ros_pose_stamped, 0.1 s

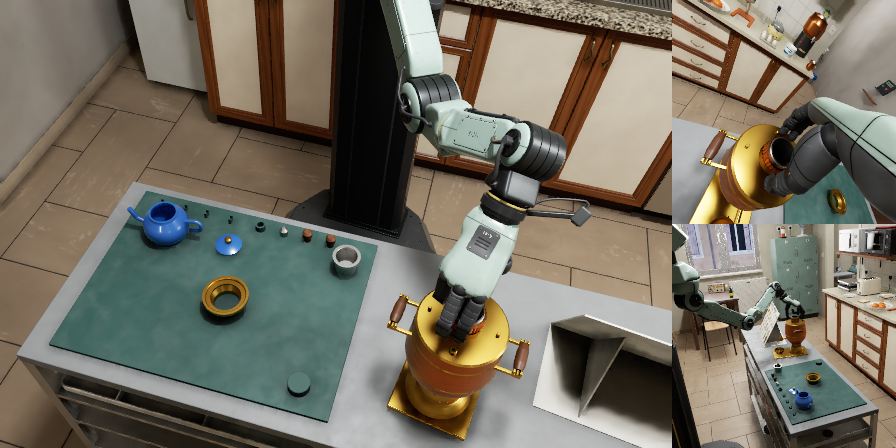R 724 359 288, 0 0 -100, 96 -29 0, 74, tips 20 10 149, 31 103 150, 8 103 150, -13 48 79. Base. Camera 1274 299 1093, -61 -18 -77, -33 94 4
pose: {position: {x: 0.7239, y: 0.3585, z: 0.2880}, orientation: {x: -0.802, y: -0.597, z: -0.001, w: 0.000}}
gripper: {position: 0.0739}
thumb: {thumb_x: 0.0197, thumb_y: 0.0096, thumb_z: 0.1490}
index: {index_x: 0.0310, index_y: 0.1025, index_z: 0.1499}
middle: {middle_x: 0.0085, middle_y: 0.1027, middle_z: 0.1500}
ring: {ring_x: -0.0133, ring_y: 0.0482, ring_z: 0.0794}
base: {forward: 0.0000, left: 0.0000, turn_left: 0.000}

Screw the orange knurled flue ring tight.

pose: {position: {x: 0.7246, y: 0.3580, z: 0.2877}, orientation: {x: -0.695, y: -0.719, z: -0.001, w: 0.000}}
gripper: {position: 0.0742}
thumb: {thumb_x: 0.0197, thumb_y: 0.0099, thumb_z: 0.1490}
index: {index_x: 0.0310, index_y: 0.1027, index_z: 0.1499}
middle: {middle_x: 0.0085, middle_y: 0.1029, middle_z: 0.1500}
ring: {ring_x: -0.0133, ring_y: 0.0482, ring_z: 0.0795}
